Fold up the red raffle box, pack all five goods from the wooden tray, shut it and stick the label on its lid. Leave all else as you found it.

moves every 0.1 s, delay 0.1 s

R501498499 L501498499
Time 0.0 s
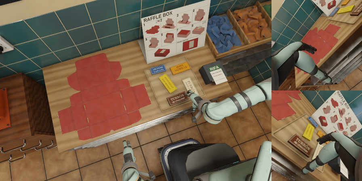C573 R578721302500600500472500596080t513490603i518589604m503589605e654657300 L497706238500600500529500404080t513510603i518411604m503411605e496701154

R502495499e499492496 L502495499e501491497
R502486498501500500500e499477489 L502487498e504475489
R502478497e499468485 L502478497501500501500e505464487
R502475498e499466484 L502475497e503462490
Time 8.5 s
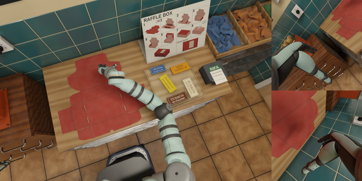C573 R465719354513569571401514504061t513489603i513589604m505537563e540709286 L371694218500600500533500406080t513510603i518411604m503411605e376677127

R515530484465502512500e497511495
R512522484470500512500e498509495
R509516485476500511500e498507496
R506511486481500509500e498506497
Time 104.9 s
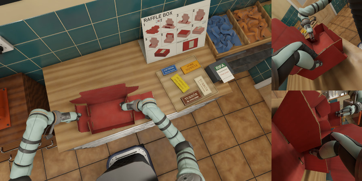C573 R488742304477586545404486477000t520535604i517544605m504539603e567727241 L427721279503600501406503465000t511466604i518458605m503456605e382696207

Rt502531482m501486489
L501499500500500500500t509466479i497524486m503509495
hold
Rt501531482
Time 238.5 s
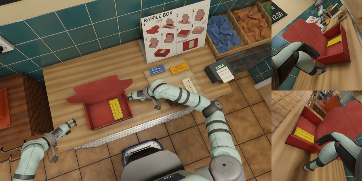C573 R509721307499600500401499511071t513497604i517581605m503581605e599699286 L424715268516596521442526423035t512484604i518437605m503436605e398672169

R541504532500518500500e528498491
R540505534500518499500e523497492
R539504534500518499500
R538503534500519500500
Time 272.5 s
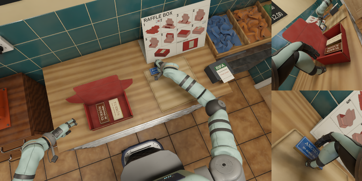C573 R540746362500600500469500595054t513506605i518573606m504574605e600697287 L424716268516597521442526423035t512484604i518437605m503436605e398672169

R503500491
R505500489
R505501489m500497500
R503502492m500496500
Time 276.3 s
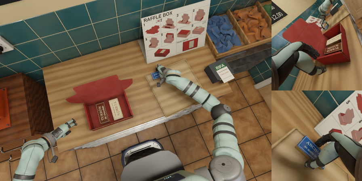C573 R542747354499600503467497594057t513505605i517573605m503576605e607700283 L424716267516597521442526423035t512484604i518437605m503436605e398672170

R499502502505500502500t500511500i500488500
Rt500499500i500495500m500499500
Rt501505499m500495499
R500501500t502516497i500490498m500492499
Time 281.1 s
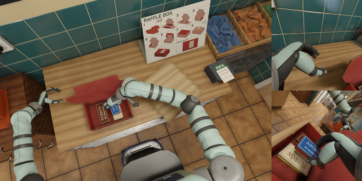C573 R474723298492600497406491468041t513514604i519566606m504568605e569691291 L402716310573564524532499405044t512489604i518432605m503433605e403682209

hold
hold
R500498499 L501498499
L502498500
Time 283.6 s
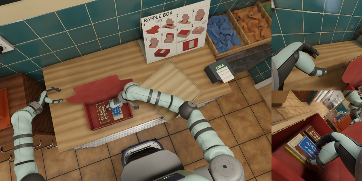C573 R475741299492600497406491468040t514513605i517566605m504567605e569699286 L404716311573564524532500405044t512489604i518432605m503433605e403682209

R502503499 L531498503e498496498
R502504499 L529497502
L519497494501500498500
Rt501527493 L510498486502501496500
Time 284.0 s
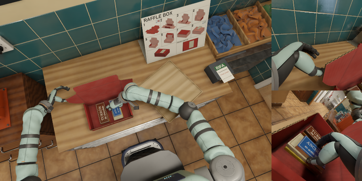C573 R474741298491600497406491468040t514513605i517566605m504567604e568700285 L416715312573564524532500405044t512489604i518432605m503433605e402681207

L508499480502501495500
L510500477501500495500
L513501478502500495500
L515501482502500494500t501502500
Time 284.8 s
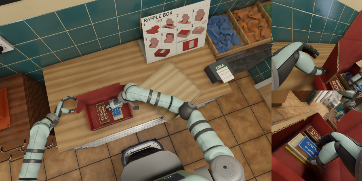C573 R474741298491600497406491468040t514513604i517566605m504567604e568700285 L427716299582550528532500405041t511486604i518432605m503433605e400685192

L517496507502500494500
L515496510502500494500t504505501
L513497511502500494500
L511498511502500495500
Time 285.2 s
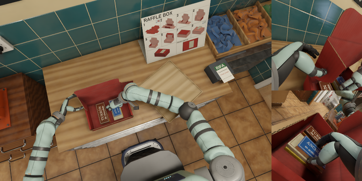C573 R474741298491600497406491468040t513514604i516566605m503567604e568700285 L434714302587540529532499405047t513492605i518432605m503433605e403691195

L508499507t503500500
Lt503499500
Lt502498500
Lt502498500
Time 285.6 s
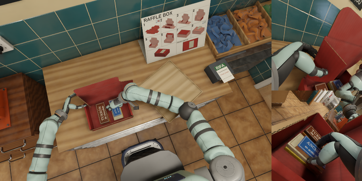C573 R474741298491600497406491468040t513514604i516566605m503567604e568700285 L436714304588537529531500405047t513492605i518432605m503433605e404692196

Lt501500500i500503500m500503500
L504499502t499500500i500508500m500508500
L506499503i500512500m500512500
L507500504i500512500m500512500
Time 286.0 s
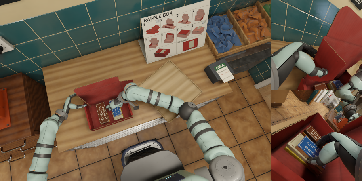C573 R474741298491600497406491468040t513514604i516566605m503567604e568700285 L436715305588537529531500405042t513492604i518437605m503437605e404692197

L507500504i500513500m500512500
L507499504t500494500i500501499m500499499
L507499503t501491500i500499499m500497499
L507500503t501488499i500501499m500500499
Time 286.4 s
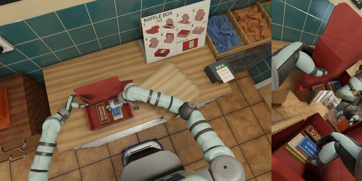C573 R474741298491600497406491468040t513514604i516566605m503567604e568700285 L439715306588537529531500405030t512489605i518447605m503445605e404693199

Rt499526493i501480496 L507500503
L505499502
Lt500494500i500505499m500503500
Lt501493500i499506499m500503500
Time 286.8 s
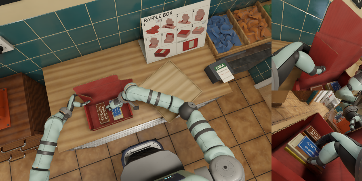C573 R474741298491600497406491468040t513513604i518566605m504567604e568700285 L441715307588537529532500405021t513482604i518448605m503448604e405693199

Lt501492499i499507498
Lt501491498i499508498m500504499
Lt501490498i500509498m500505499
Lt501490498i500509498
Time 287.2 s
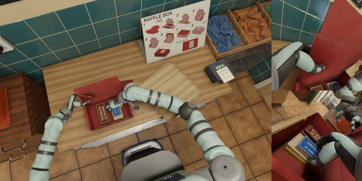C573 R474741298491600497405491469040t513514604i518566605m504567604e568700285 L441715307588537529532500405013t513477604i517452604m503451604e405693199

Lt501490498i500509497m500504499
Lt500490497i500509497m500505499
Lt500490497i499509497m500505499
Lt500492498i499507497m500503499
L500499499t500497499i499502499m500500499
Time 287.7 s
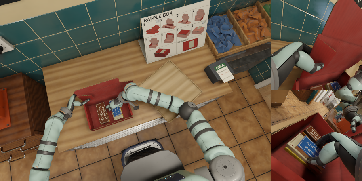C573 R474741298491600497405491469040t513514604i518566605m504567604e568700285 L441715307588537529532500405004t513473603i517456604m503455604e405693199

L500499498t500501500i500499500m500498500
L498498496500500501500t500501500i501498500m500498500
L495498494499500502500t500502500i501498500m500497500
L489498491499500502500t500502499i500498499m500498499
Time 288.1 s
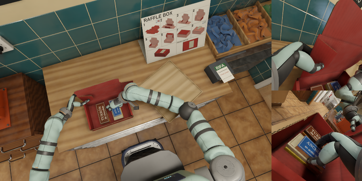C573 R474741298491600497405491469040t513514604i518566605m504568604e568700285 L440715306588538529532500405010t513475604i518453605m503452604e404692198

L484498489499500503500t500505500i500494500m500493500
L478496488499500505500t500513500i500484499m500484499e493488490
L474495486498500507500t501521500i499476499m501477499
L471494485496500510500t500517501i499475498m501481500
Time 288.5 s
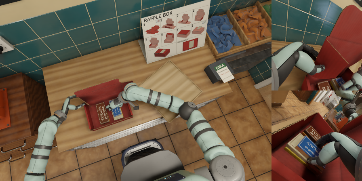C573 R474741298491600497405491469040t513514604i518566605m504567604e568700285 L431715301585544529532500405030t513484604i518441605m503441604e401687193

L472494485496500511500t500508501i500488500m501491501
L484496491498500508500t500499500i500499501
L496498497499500503500t500497500
Li500504501
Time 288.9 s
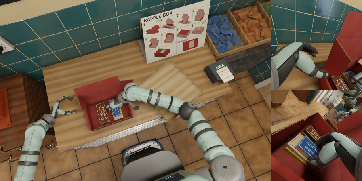C573 R474741298491600497405491469040t513514604i518566605m504567604e568700285 L421714297579556527532500405057t513496605i518424604m504427605e399681190

hold
hold
hold
R502502500t500514498i500490499m500497500 L498500492499504505500t500506500i500494500m500494500
R502501500t500501500i500499500m500499500 L496502485499508511500t500511500i500488500m500489500
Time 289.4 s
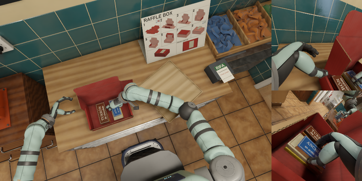C573 R474741298491600497405491469040t513514604i518566605m504568604e568700285 L421714296578557526531500405053t513494604i517428605m504427605e398680189

R501500499t500499500i500501500m500501500 L496502482499509513500t500512500m500488500
R501499499t500498500i500501500m500502500 L497502481499509513500i500492500
R502497499i500502500m500503500 L499501480499509512500
R502494499t500498500i500503500m500503500 L502500480500510512500
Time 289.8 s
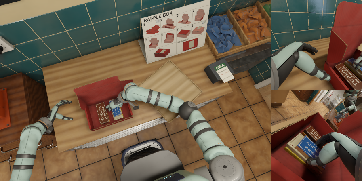C573 R474741298492600497406491468045t513511605i518568605m504569605e568700285 L419716288568571515518503402078t513506605i518415605m504415605e397676185

R504480499t500492500i500508500m500507501 L506500479500510512500
R508465498500501499500t500493500i500506500m500505501 L508500478501510512500
R516458498499505498500i500503500m500502500 L509500479501511511500
R523458498498508498500t500499500 L510500481501511510500
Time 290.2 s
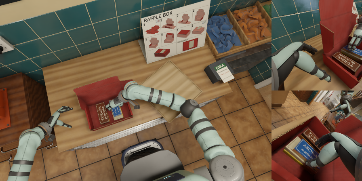C573 R476733298492600497405492469056t513506605i518574606m504575605e571696288 L420717279557582507504506400079t513507604i518415606m504415605e397672180

R528468502496512499500m500499500 L512500485502511510500
R531481507494515500500 L512500489503512510500
R531489509493516501500 L513500493504512510500
R530492509492516501500 L513500496505511509500
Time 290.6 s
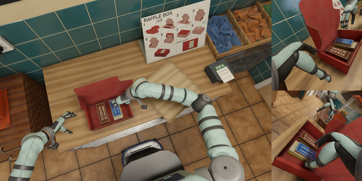C573 R489719300492599493401492490057t513504605i518574605m504574605e587690292 L424718272542591501483509402079t513507604i518415606m504415605e396670177

R530493509492516501500 L513500497505511509500
R529494509493517501500 L514500497504512509500
R528494509493516501500 L514500498504512509500
R527495510492516501500 L513501498505511509500e500501505
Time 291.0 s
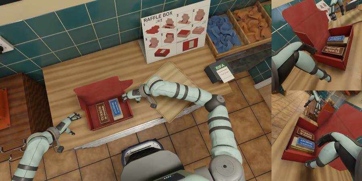C573 R500717303488598485401490514057t513504605i518574605m504574605e598689291 L429719271531595502467512407079t513507604i518415606m504415605e396670178

R524495512492516502500 L514501498505511509500
R521495513493516503500e521502492 L514500497505512509500
R519497514493516504500 L513500497505512509500
R516498516492515505500 L513500498505511509500
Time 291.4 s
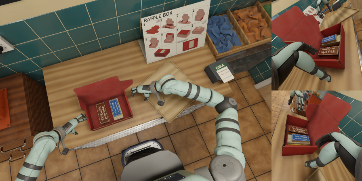C573 R511715309479595477410490542057t513504605i518574605m504574605e612689287 L434721270516599505447513417079t513507604i518415606m504415605e396671180

R514498517492515505500 L514501499505511508500
R513498518492515506500 L516501500505511508500
R512498517493515506500 L520502504506511508500
R511498517493515506500 L524503509507512507500
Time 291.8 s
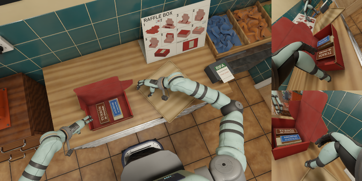C573 R516714316466590472421489560057t513504605i518574605m504574605e616690284 L439721271506599511433512426079t513507604i518415606m504415605e397673182

R510498518492515506500 L529503514509512506500
R508498519492515506500 L533504518509511505500
R503499520492515507500 L534504519509511505500
R497500522492515507500 L534507519510511505500
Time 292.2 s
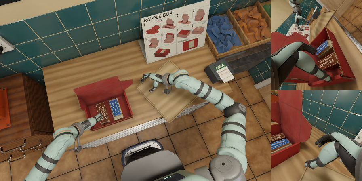C573 R520714326450581471441492580057t513504605i518574605m504574605e619691282 L453724278499597524419513443079t513507604i518415606m504415605e400684194

R487501526492514507500 L530517517509508503500
R477501530492513508500 L523526514508506501500
R467501530492512509500 L514529508506503500500
R461501526494511508500 L507528503503501499500
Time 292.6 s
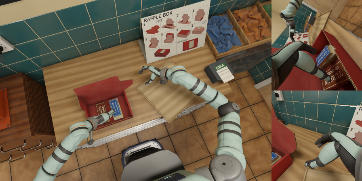C573 R512714339435570472459498591057t513505605i518574605m504574605e607695286 L465733286498593536412516455079t513507604i518415606m504415605e406696200

R456500510496508505500 L502523500
R455499494499504503500 L500517499
R471498492 L500509498
L500505498
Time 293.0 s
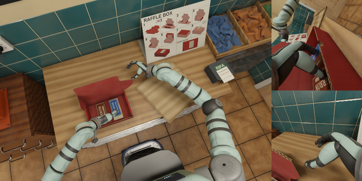C573 R494715342427564475468500595057t513505605i518574605m504574605e593697288 L466741287499593538412518456080t511507604i517414605m504415605e409700199

R499499499
Lt503500500i502502500
R500499499t500502500i500498500m500497500 Lt504500500i503502500
R501498493t500504500i500496500m500495500
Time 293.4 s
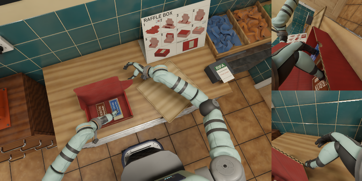C573 R493715342427564475468500595057t513505605i518574605m504574605e592697288 L467741287499593538412517456080t510507604i516413605m504415605e409700199

R503498486i500496500m500495500 Lt505499501i503503501
R505498483499500502500t500504500i500495500m500496500
R506498483498499503500t500501500i500499500m500499500 Lt505499501i503504501
R507500479498499504500t500507500i500495500m500497500 Lt505499501
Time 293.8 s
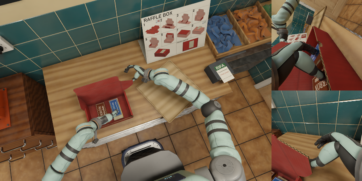C573 R494715337426563475468500595048t513509605i518570605m504569605e596699286 L466741287499593538412517456080t511507604i517413604m504415605e409700199

R507501475498500505500t501517498i500489499m500493499 Lt506499501i503505502
R503501474498500505500t501525494i499483497m500490498 Li503505502
R499502476498500506500t499494500i500502500m500501500 Lt506498501
R494502480498499507500t499483502 Li503505502
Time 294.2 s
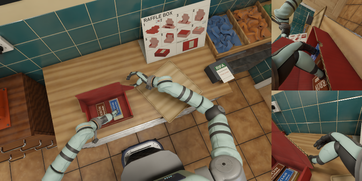C573 R496715327422557474468500595023t513525603i518559605m504563605e602704281 L466741287499592538412518456080t512507604i517413605m504415605e409700199

R489500484498499507500t499475503
R486498488498500506500t500480500 Li503506502
R484497491497500506500t502484500
R483496495497500507500
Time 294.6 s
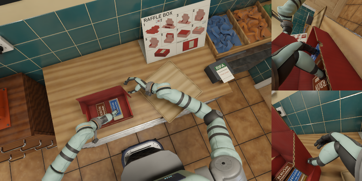C573 R492715320417549472468500595042t511512604i518567605m504567605e601710277 L466741287499592538412518456080t512507604i518414605m504415605e409700199

R483497499498500506500 Lt506497501
R484498501498500505500t502498500 Li502506501
R487499501499501505500t502502500
R492499501t503504500 Lt507497501
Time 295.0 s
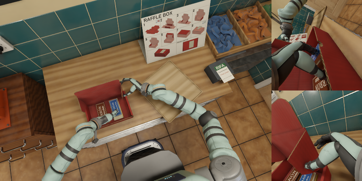C573 R485714319413540469467501594054t512501604i518567605m504567605e595712277 L466741287499592538412518456080t512507604i518414605m504415605e409700199

R497499500t502506500 Li502507501
R499499500500500500500t502507500
Rt501507500 Lt507496501
Rt501507500
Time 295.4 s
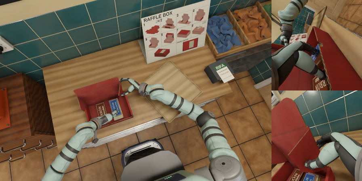C573 R483714320412537470467500595049t514506604i518567605m504567605e593712276 L467741287499592538412518456080t512507604i518414605m504415605e409700199

Rt500507500
Li502508502
Rt499505500
Lt507495501
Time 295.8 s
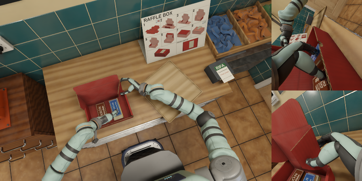C573 R483714320412537470467500595043t514511604i518567605m504567605e593712276 L466741287499592538412518456080t512507604i518414604m504415605e409700200

hold
R498499500t499505500i500495500m500495500 Li502509502
R495500500t499510500i500489500m500489500 Lt508495502i502509503
R493500500t499511500i500488500m500488500
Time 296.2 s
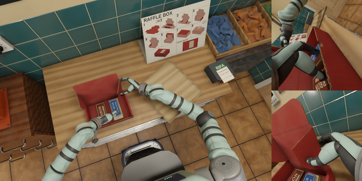C573 R483714320412537470467500595039t513513604i518565605m504565605e593712276 L466741287499592538412517456080t512507604i518414605m504415605e409700200

R492499501t499502500i500496500m500488500
R492499501t501504499i500497499m500500499 Lt508495501i502509502
R492500500t502518495i500490497m500498498
R492500500t504529490i499484494m500497497 Lt507494501
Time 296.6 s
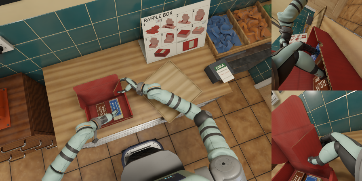C573 R480715320412537470467500595026t512518604i518558605m504556605e590712277 L466741287500592538412518456080t513507604i518415606m504415605e409700199

R492499501t502520494i499488496 Li501509502
R494499500t501515495i499486496m500493498 Lt507494502
R497499499i500488497m500493499
Rt501511496i500487496m500494499
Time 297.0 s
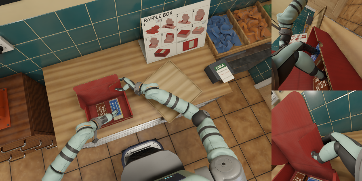C573 R477715321412537470468500595003t513534601i517549603m504551602e587712277 L467741287499592538412518456080t513507604i518415605m504415605e409700199

R497499499t501514494i500485494m500494499 Lt507494502
Rt502517493i499484493m500494498
Rt502519492m500494498
Rt502521491i500483493m501494498
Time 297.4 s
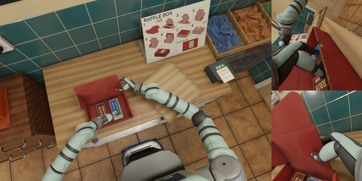C573 R477714321412537470468500595002t512533602i514547603m503547603e587712277 L467741287500592538412518456079t513506605i517415606m504415605e409700199

Rt503522490i502482492m501493497 Lt506494501
Rt503523489i502481491m501492496 Li502508501
R497500497t501513495i500489496m500495498 Lt506494501
R498499497t499501499i498498499m499500500
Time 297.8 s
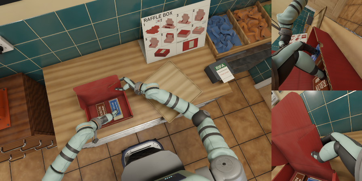C573 R478715321412537470468500595001t513533602i517547604m504547603e587712277 L467741287499592538412518456079t514507604i517415605m504415605e409700199

R500499497t499499500i498501500m499501500
R503499497500499499500t500499500i499502500m500502500 Lt505494502
R508499498500499498500t500498500i499502500m500502500 Li502508502
R515499501501500497500i499502499m500502499
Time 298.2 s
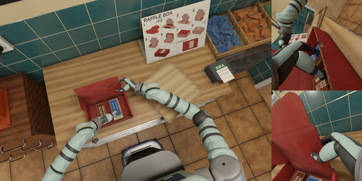C573 R479714320413538469467500594009t512530603i515551605m503551604e589712278 L466741287499592538412517456078t513505605i518415605m504415605e409700200

R522498503502500496500t500491501i500508500m500509500
R528496504502500494500t500482501i501517500m500517500 Lt505496501
R531491506503500491500t500476501i502524500m501519500
R532483509506500487500t500484501i503517500m501515500 Lt504497500
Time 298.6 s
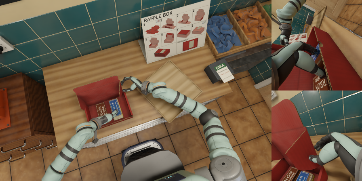C573 R491713322417548471467500595039t512514604i515567605m503566605e599708279 L467741287499592538412517456078t514505605i518415605m504415605e409700199

R527477509509501485500i502506500m500507500
R517475505511501485500i502498501m500502501
R508474502513501487500 Li502508502
R503474500514502488500 Lt504496501
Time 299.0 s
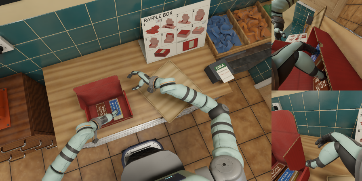C573 R500703325429568483468491594054t512506604i518573605m504573605e604698285 L467741287499592538412518456079t513506604i518415605m504415605e409700199

R501475499514502488500m500499500
R500477498514502488500
R496478498514503488500 Li502508502
R491478500513504487500
